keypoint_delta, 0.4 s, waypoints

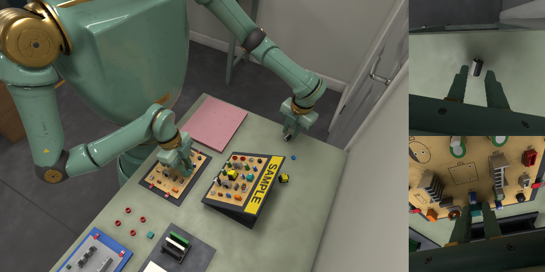R -43 751 453, 35 91 -20, 50 0 87, 18. L 311 744 606, -1 100 0, 70 0 -71, 27. Base. Camera 1585, 1 79 62, 100 -1 0

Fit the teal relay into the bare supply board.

R500502500502500504498500496 L499501499503499501502500500 B500500500
